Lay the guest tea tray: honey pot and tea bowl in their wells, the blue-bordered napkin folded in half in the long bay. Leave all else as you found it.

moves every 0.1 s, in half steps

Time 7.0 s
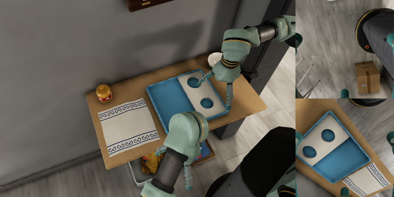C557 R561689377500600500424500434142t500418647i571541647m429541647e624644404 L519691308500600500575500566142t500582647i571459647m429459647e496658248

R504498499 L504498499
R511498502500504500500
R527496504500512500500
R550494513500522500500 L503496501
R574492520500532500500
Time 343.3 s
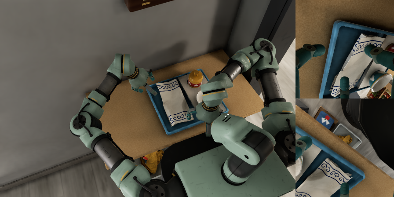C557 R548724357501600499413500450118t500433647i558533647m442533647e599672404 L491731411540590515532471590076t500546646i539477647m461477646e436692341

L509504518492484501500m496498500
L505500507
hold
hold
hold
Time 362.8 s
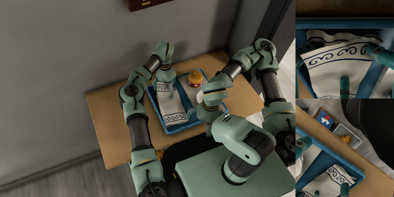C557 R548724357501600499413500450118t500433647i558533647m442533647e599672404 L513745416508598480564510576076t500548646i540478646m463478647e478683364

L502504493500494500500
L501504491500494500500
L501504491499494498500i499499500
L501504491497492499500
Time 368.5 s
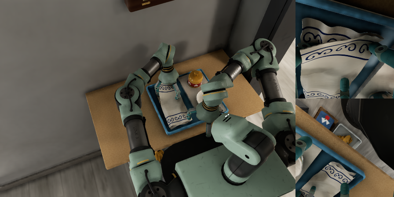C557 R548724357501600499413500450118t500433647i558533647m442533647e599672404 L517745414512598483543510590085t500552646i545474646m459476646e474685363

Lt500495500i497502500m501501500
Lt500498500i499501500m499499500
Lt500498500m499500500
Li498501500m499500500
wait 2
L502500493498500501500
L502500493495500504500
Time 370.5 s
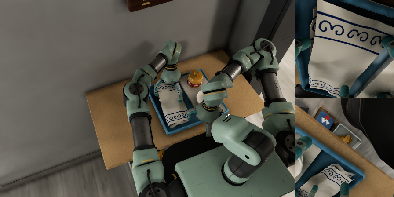C557 R548724357501600499413500450118t500433647i558533647m442533647e599672404 L516743411501597475541523588127t500575645i560465647m440465646e481680365

L496498489t500514497i508495500m493496500
L496498489t500505499i502499500m498499500
L496498489t500506499i506496500m494496500
L496498491t500501500i502498500m497498500
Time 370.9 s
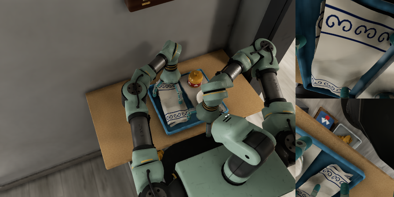C557 R548724357501600499413500450118t500433647i558533647m442533647e599672404 L516743410500597475541523588142t500585644i567462647m434462647e480680364

L496498491t500501501i504497500m495497500
Lt500497502
Lt500495503i502499500
Lt500493503
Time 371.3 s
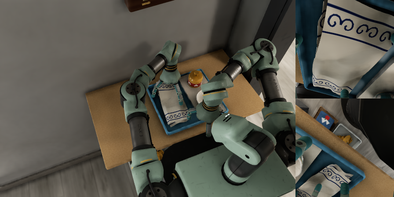C557 R548724357501600499413500450118t500433647i558533647m442533647e599672404 L516743409500597475541523588142t500587644i571459647m429459646e479680364

Lt500493503
Lt500493503
Lt500493503
Lt500493503
Lt500493503
hold
L499496492
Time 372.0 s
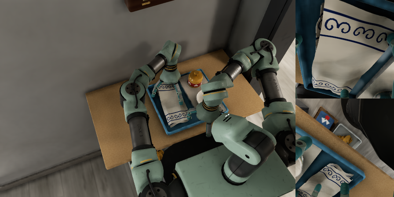C557 R548724357501600499413500450118t500433647i558533647m442533647e599672404 L516742409500597475541522588142t500582647i571459647m428459646e478680364

L499488492
L497478493
L497466497t500497501i499501500m501501500
L497462497t500500499i496503502m504503502
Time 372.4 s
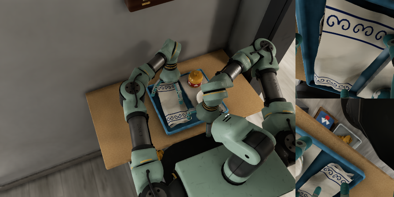C557 R548724357501600499413500450118t500433647i558533647m442533647e599672404 L515739409500597474541523588142t500577649i570459647m429459647e478678364

L497462497t500498500i491505503m509505503
L493468498501504497500t500503498i499501500m501501500
L487472501505506496500t500498501i494503502m506503502
L482474503508510493500t500500498i501499498m499499498
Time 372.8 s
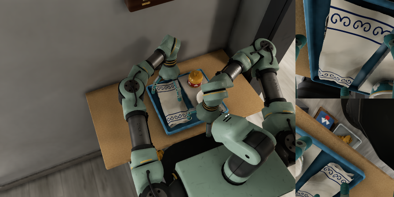C557 R548724357501600499413500450118t500433647i558533647m442533647e599672404 L514734409501597475543522588136t500577648i565462649m434462648e478674364

L476474505512512491500t500497499i498501499m502501499
L472476506513516489500t500491498i494503498m506503498
L466480507515518488500t500489500i493505499m508504499
L462484508518520486500t500490500i492505499m508505499
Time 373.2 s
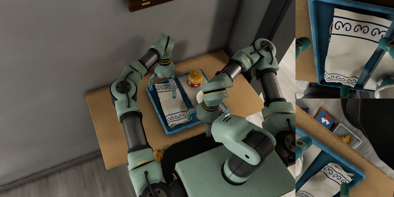C557 R548724357501600499413500450118t500433647i558533647m442533647e599672404 L510731411505598482552513585119t500567647i558466647m442466647e471673362

L459484512519522484500t500493500i491505500m509505500
L461488511519522484500t500495500i490505500m509506500
L467490509516520487500t500495500i490506500m510506500
L476496505512514491500t500494500i496502500m504502500
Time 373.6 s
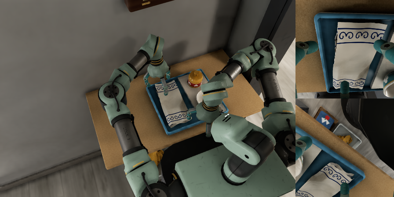C557 R548724357501600499413500450118t500433647i558533647m442533647e599672404 L504729414511599491562500578098t500560647i548472647m452472647e462673358

Lt500493500i496502500m504502500
Lt500503500i498501500
Lt500499500i491505499m509505499
Li499501500m501501500
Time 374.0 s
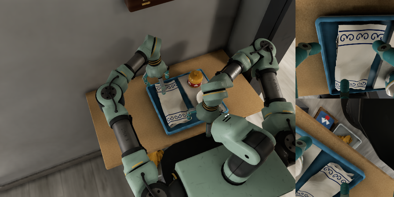C557 R548724357501600499413500450118t500433647i558533647m442533647e599672404 L503730414513599493564497577089t500558647i543475646m457475646e460674357

Lt500494500
hold
hold
hold
L502496499
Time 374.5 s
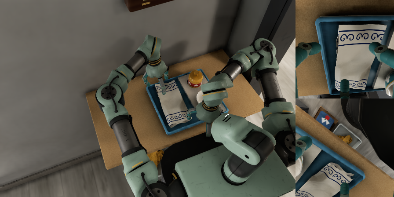C557 R548724357501600499413500450118t500433647i558533647m442533647e599672404 L503730414513599493564498577088t500553647i545474647m455474647e460674357

hold
hold
hold
L499498496500498500500t500501500i502499500m499499500
L495496491500494500500
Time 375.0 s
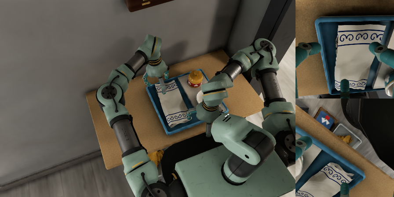C557 R548724357501600499413500450118t500433647i558533647m442533647e599672404 L503729414512599493564498577089t500553647i545474647m455474647e460673358

L489494487500486500500t500503500i504498500m497498500
L481492479501478502500
L476488471500470504500t500504500i504498500m496498500
L472486466500464504500t500503500
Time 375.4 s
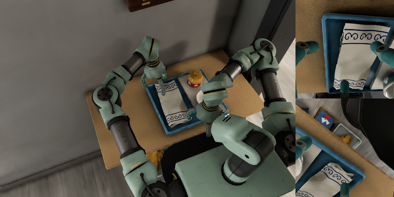C557 R548724357501600499413500450118t500433647i558533647m442533647e599672404 L501729413513599494557498582095t500555647i548472647m452472647e456674356

L471484464500462504500t500504500i503498500m496498500
L472484466500462504500t500504500i503498500m496498500
L472486466500462504500i503498500
L472486466500462504500t500504500i504498500m496498500
